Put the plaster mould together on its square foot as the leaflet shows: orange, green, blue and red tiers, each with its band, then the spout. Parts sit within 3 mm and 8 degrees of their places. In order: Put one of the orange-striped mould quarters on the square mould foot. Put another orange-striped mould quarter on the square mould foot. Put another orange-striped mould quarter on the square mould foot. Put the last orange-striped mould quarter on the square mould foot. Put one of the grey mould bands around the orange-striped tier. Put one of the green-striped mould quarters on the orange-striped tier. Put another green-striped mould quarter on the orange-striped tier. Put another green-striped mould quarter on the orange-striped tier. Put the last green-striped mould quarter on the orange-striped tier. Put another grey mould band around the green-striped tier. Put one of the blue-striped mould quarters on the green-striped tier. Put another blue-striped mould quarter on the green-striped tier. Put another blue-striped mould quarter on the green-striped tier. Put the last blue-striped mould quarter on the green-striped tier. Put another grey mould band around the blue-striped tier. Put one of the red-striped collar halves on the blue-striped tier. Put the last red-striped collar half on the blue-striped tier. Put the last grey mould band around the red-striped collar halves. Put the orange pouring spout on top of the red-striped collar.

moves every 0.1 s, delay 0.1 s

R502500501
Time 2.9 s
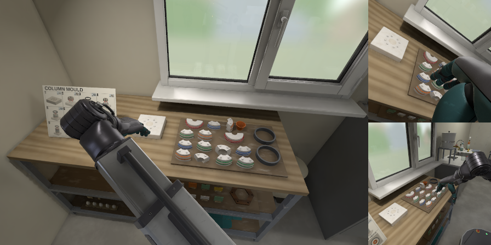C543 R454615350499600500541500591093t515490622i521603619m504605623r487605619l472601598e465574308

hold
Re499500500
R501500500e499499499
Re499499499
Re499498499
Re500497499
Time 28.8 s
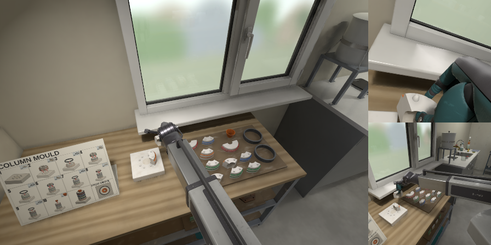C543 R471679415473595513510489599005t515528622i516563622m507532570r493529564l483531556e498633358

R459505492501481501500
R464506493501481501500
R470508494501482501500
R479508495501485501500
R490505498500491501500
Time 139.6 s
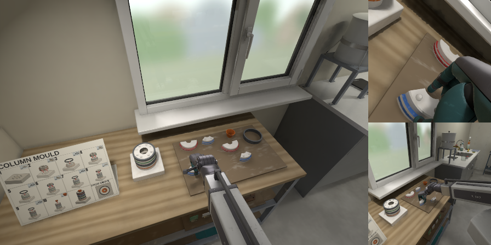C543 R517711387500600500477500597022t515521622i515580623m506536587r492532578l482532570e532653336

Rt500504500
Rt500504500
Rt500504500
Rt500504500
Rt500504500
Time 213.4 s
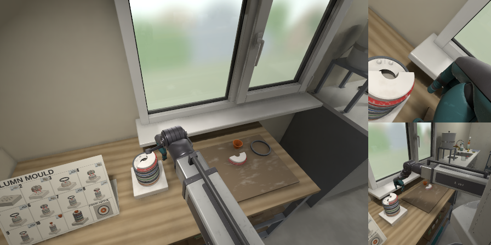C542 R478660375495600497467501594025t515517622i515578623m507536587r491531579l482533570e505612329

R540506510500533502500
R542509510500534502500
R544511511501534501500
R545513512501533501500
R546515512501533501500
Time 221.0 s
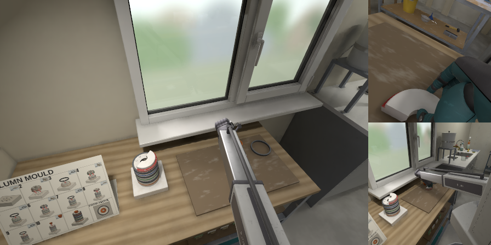C543 R579712403529595511538500408009t515531621i515575623m506533580r492530572l483530563e551660397

Rm500499496r500499496l501500497
R501498500m500499496r500499496
R501495500m500499496r500499496l500501498
R501485500i502482497m500499496r500499496
R501475500
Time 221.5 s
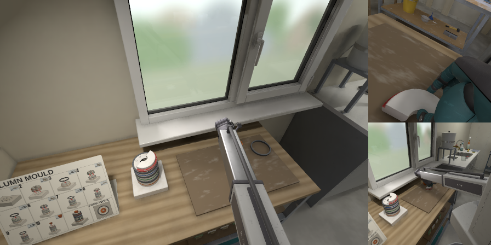C543 R579709403529595511538500408008t515531621i515575623m507532574r492528567l483530558e551657397

R501473500t502518494m500500497r500500497l500501499
R501477500
R501486500
Rm500501499r500501498
hold
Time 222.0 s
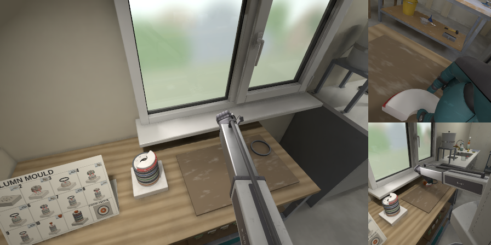C543 R579699403529595511538500408008t515531622i515575623m507532570r492528565l483531557e551649397

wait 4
R501500499
hold
hold
hold
R494495498500489500500
R487491497501477500500
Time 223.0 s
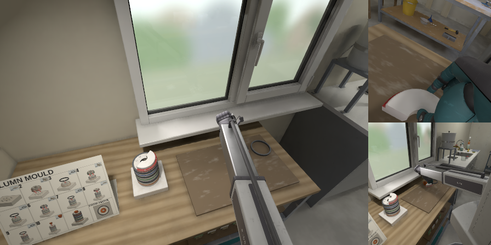C543 R579700403529595511538499408008t515531622i515576623m507533570r492529565l483531557e551649397

R481487494501471501500
R477485493500469501500
R473483493500469500500
R469482494500468500500
R467482493500467500500
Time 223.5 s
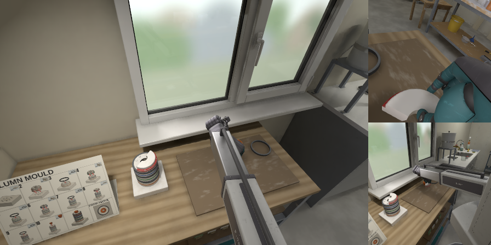C543 R565692401516595526584500445008t515531622i515576623m507533570r492529565l483531557e533641373

R465481492501468500500
R463480492501468501500
R461480492500468501500
R459480492500468501500
R457479493500468501500
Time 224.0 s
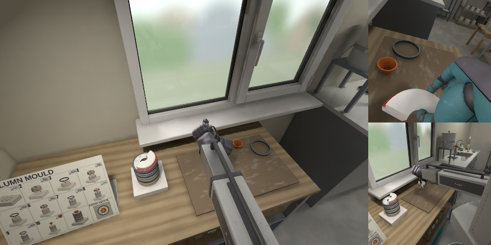C543 R543681396498595530600501505008t515531622i515576623m507533570r492529565l483531557e522631350

R456479492500468501500
R455479492500468501500
R454480493500468501500
R454481493500468502500
R453482493500467502500
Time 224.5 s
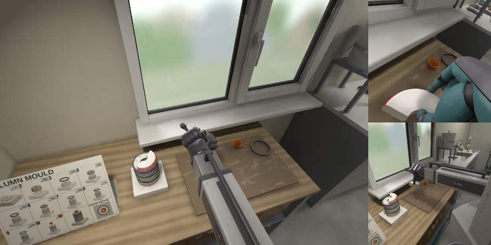C542 R518667391481595523579500562008t515531622i515575623m507533570r492529565l483531557e517619335

R453482493500468501500
R453483494500468501500
R454485494499467502500
R454487494499467502500
R455488495499467502500t503519493r500500498
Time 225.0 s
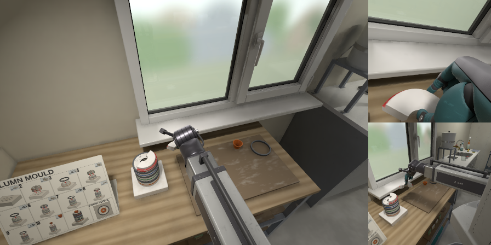C542 R494658387472595510534501594008t515531622i515575623m507533570r492529565l483531557e512613331

R457489495499467502500
R459492495499468502500
R460495496499468502500
R462497496499467501500
R465500496498467501500
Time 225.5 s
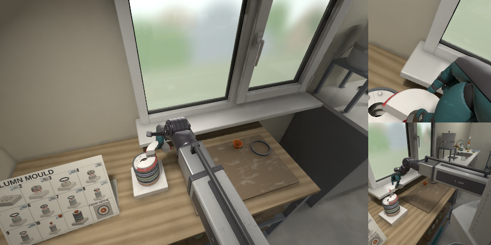C542 R470654382472595491473501596008t515531622i515576623m507533570r492529564l483531557e506609338

R468502497498468502500
R471506498498468502500
R474509498498468501500
R479510499499471501500
R486509499499477501500
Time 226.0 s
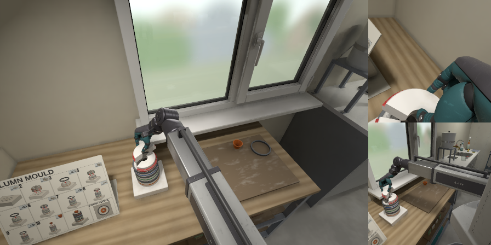C543 R450659379483595475422503562008t515531622i515576623m507533570r492529564l483531557e494614354

R493506500499487501500
hold
hold
R502499500499500500500
hold
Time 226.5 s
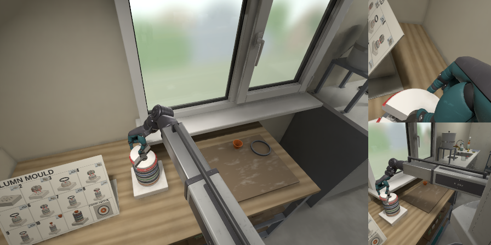C543 R446662378488595472410502543008t515531622i515576623m507533570r492529564l483531557e490616361

hold
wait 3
R502498501
hold
hold
hold
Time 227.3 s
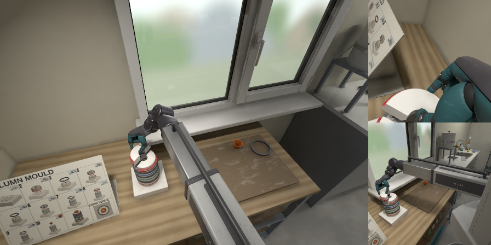C543 R446662378489595471410502543008t515531622i515576623m507533570r492529564l483531557e490616361

R502510500500499500500t501519493i502482498
R503520499
R503519500500499500500
R503514500
R502509500
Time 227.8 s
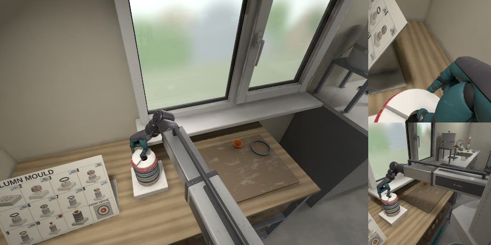C543 R447669378489595471409503542008t514532621i515576623m507533570r492529564l483531557e491621361

R501506500t502514495i502485498
R501503500t500505499i500495500r500500499
Rt499500500i500501500r500500501
Rt500499500r499500500
Rr500500499
Rt500499500i500501500r500500499
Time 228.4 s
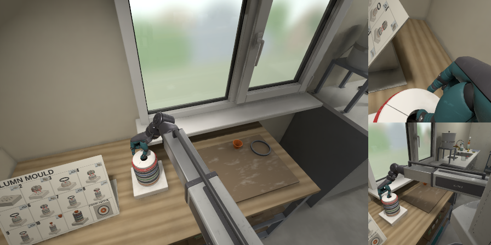C542 R449669378489595471409503542011t514530622i515578623m507533570r492529565l483531557e492621361

Rt499498500i500503500
Rt500491500i500506500m500500505r500500503l500500504
Rt500486500i500503500m500501510r499501507
Rt501490500i500500499m500502511r499501505l500500509
Ri500497500m500503510r500500503l500499507
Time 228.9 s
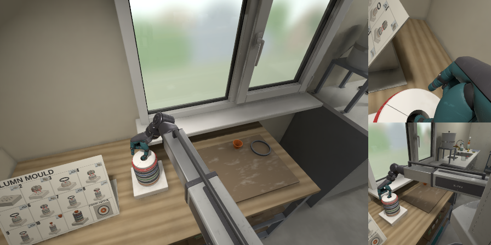C543 R447672378489595471409503542024t514519622i515583623m507533577r492529569l483531560e490624361

Ri500497500m500502507r500501503l500501507
Ri500497500r500501503l500501506
Rr500501503l500502504
Rm499501501r500501503
R502497501l500501502
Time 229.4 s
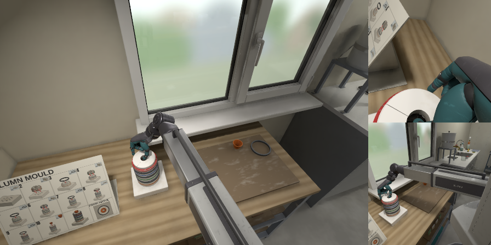C543 R447672378489595471409503542025t515517622i515578623m507536586r492531576l482532569e491624361

R504488501501501500500r499501502
R510478503501504500500
R525479507502509499500
R540484511503514498500
R548491513503515498500
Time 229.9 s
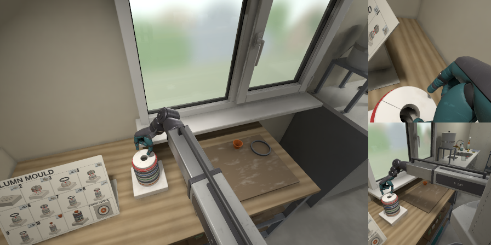C543 R457663381487596475416502553026t515517622i515578623m506536586r491532578l481532570e499616358

R551497514503514497500
R551502514503512497500
R551504515503511498500
R551506515502511498500
R550508515502511497500
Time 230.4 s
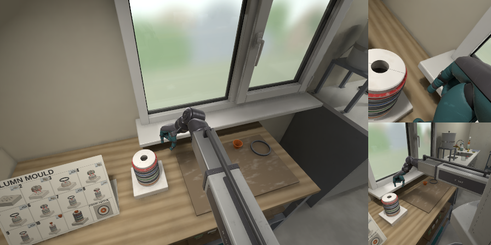C542 R487661390486598484431502573026t515517622i515578623m506536586r491532578l481532570e522614356

R550509514502510497500
R551510514502509497500
R550510514502509497500
R550511515502509497500
R549513515501509497500
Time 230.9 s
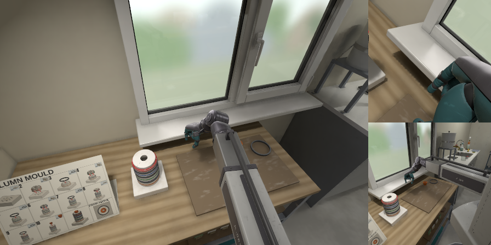C542 R511666397488599489445502583026t515517622i515578623m506536586r491532578l481532570e538617356

R548513514501509497500
R549513514502509497500
R549514514501508497500
R549514514501508498500
R549514515501509498500
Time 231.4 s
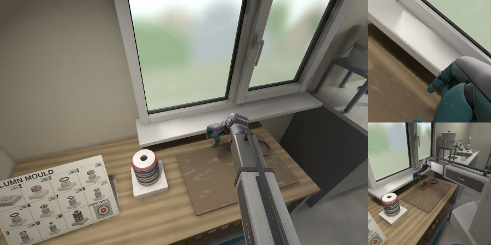C542 R541675406490599493461502592026t515517622i515578623m506536586r491532578l481532570e559624360

R549514514501509497500
R548515514501509497500
R548515514501509497500
R549515514501509496500
R548516514501510496500
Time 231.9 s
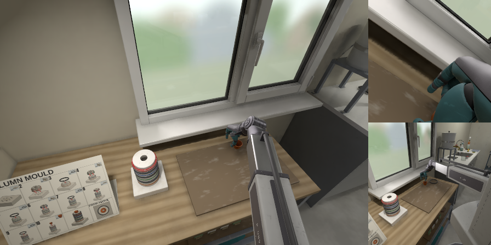C542 R565682413493600496476503597026t515517622i515578623m506536586r491532578l481532570e573629364

R548516514501510497500
R548516514501510497500
R547517514501510496500
R548517514500511496500
R548516514500512496500
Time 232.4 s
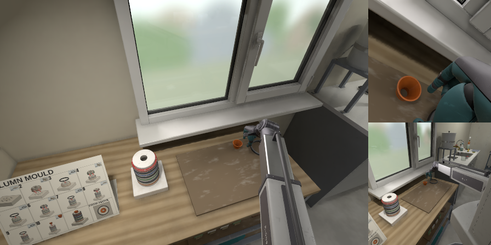C542 R594692422499600497497503600026t515517622i515578623m506536586r491532578l481532570e593638371

R548516515500513496500
R546516514500514495500
R537513512500514495500
R528509509500512496500
R515505505
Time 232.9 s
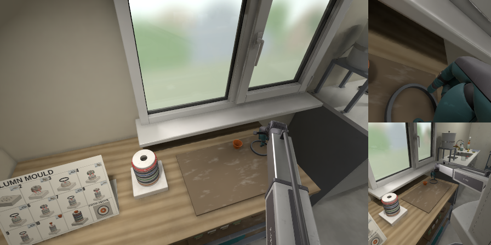C542 R617700429505600496522503598026t515517622i515578623m506536586r491532578l481532570e604645379

R504501502500502499500
hold
hold
hold
hold
hold
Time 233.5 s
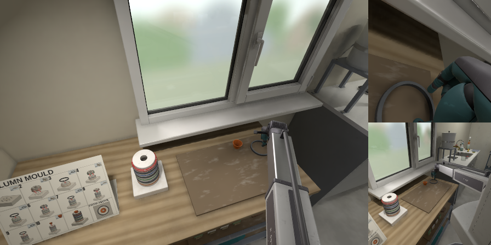C542 R618700429506600496524503597026t515517622i515578623m506536586r491532578l481532570e604645380

R500501499
hold
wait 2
Rt500498500i500503500m500501501
Rt500486502i500517497m500507509r500502506l500500502
Rt499468499i501536489m498537527r497521527l498509517
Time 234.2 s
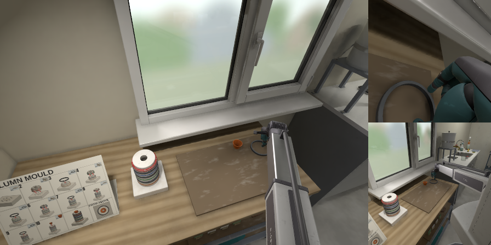C542 R617701429506600496524503597033t515513623i515584622m506538589r491532580l481532571e604645379

Rt499456489i503543480m497571524r496562536l490538532
Rt498463484i506534480m499583506r495583520l485572519
Rt499477485i505518486m500559491r499573497l490577493
Rt501491491m501528489r501541487l496553479
Rt502496495m500510494r502516491l501522483
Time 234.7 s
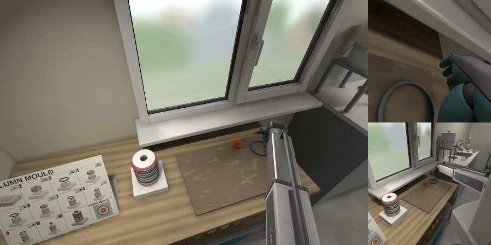C542 R617701429506600496524503597093t513465608i521630600m504628605r487623606l468615587e604645379

Ri500501499r501509493l501508490
R500505500t500502501i500496504m500497504r500499502l503497504
R500516500t500506504i500493507m500493507r500498503l502496505
R500523500i500495505m500495505
R499524500t500505503i500495505m500494505r500495504l501498502
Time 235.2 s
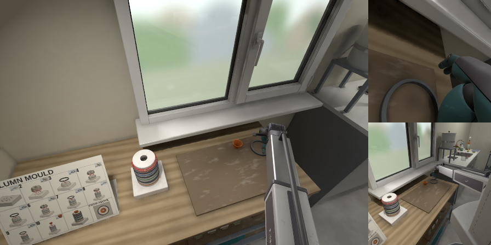C542 R617707429506600496524503597093t515468609i521624605m504626609r488627605l470617585e603651380

R499521500501500499500t500504503i500496503
R500515500t500503503i500498501m500499500
R501510499500500500500t500504502i500497501m500498500
Rt500500499i500499501m500499501
Rt500500502
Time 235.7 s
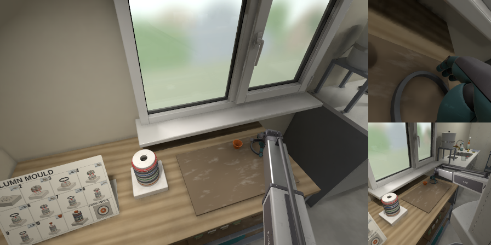C542 R617714429507600496524502597093t515473612i521620608m504622611r488622608l471616586e603657379

Rt500503502m500501500r500496503l501497503
Rt500500502i500499501m500499501r500500501l500501500
Rt500503502i500495503m500495503r500497503l500498502
Rt500507503i500492506m500492506r500495504l500496504
Rt500510505i500494504m500490507r500493504l501492507
Rt500509504i500495503m500495503r500493504l501496504
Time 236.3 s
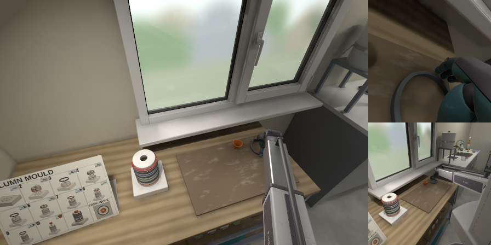C542 R617714429507600496524502597093t515476615i521616611m504618615r488619612l471614589e603657379

Rt500505503i500497502m500498501r500494504l500495504
Rt500499500i500497501r500494504l500495503
Rt500497499i500495502m500497501l500496503
Rt500501500i500494502m500496501
Rt500504501i500496501m500498500r499500500
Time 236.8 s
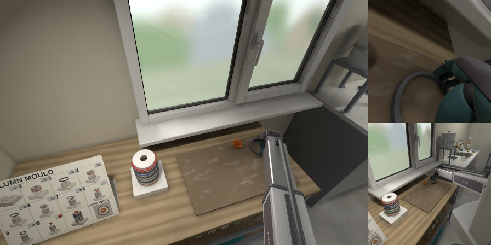C542 R617714429507600496524502597093t515480618i521611615m504613618r488610617l472605596e603657379

Rt500509503i500493504m500494503r500497502l500497502
Rt499511503r500494502l500496503
R501498500m500494503
R501496500t499511502i500492503m500494502r500497501l500497502
R501486500t498508502i500494503r501499500
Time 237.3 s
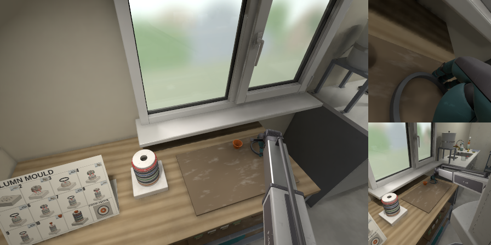C542 R617713429507600497524502597093t516481618i521609617m504610621r487607619l472601599e603657379

R500476500t498505501i500495502m500495502
R500474500t498503500i500495502r501498501
R501477500t498502500i500496502r500498501
R501487500t498502500m500496501
Rt499502500r500498501
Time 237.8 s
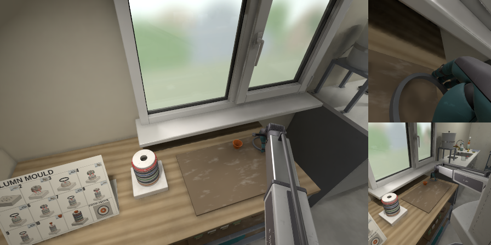C542 R617702429507600496524502597093t515481618i521609617m504610621r487608618l472599600e603646379

Rt499501500
hold
R499499499r501497501
R487495495500497500500
R473490491500493500500
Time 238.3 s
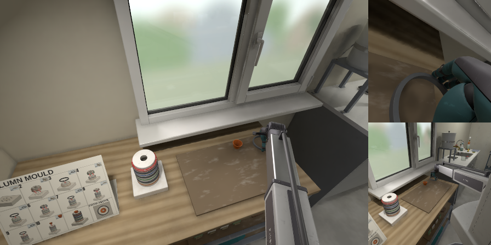C542 R617702429507600496524502597093t516481618i521609617m504610621r487607619l472599600e602646379

R463486487501492500500r500498501
R456483485501492501500
R454482485500492501500
R453482485500492501500
R454482485500493501500
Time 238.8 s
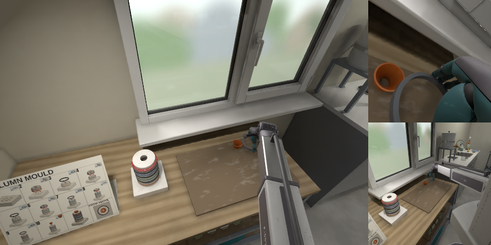C542 R593693421507600499508501600093t516481618i521609617m504610621r487607619l472599600e583638368

R454483484500494501500
R454483484500495501500t499501499
R453482485500494501500
R454483485500494501500
R454483485500495501500
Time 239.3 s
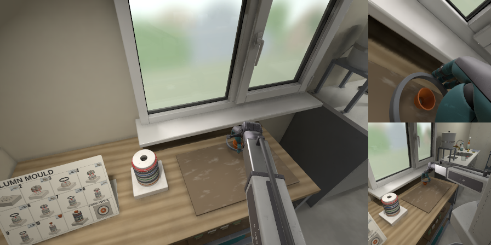C542 R566683412507600500496500600093t516481617i521609617m504610621r487607619l472599600e564630358

R453483485500495501500t498503501
R454484485500495501500t498504502
R454484484500495501500t498505502
R453484484500494500500t499504501
R454485485500494501500t499503500
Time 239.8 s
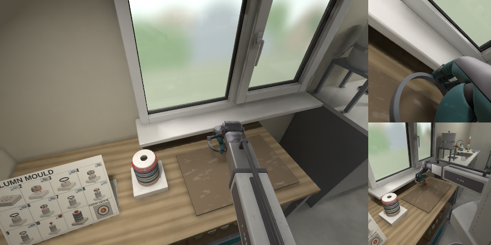C542 R540674403506600502487499599093t516481618i521609617m504610621r487607619l472599600e544622349

R454485485500495501500t499502500
R453486485500495501500t498501500
R452486485500495501500
R453487485500494501500t498500500
R453488484500494501500
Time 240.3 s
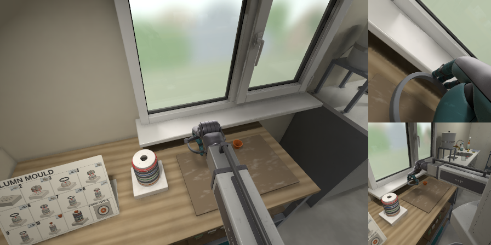C542 R516666395506600503478499597093t516481618i521609617m504610621r487607619l472599600e528617343

R454488485500495501500
R453489485500494501500
R452491485500494501500
R452492484500494501500
R453494484500493501500
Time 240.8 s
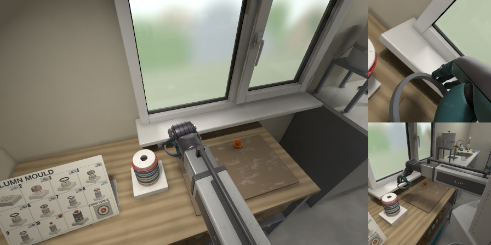C542 R488660386505600504467498594093t516480617i521608617m504610621r487607619l472599600e509612336

R452496485500492502500
R452500485500492502500
R454505485500491501500
R462509488500492501500
R474510492500493502500
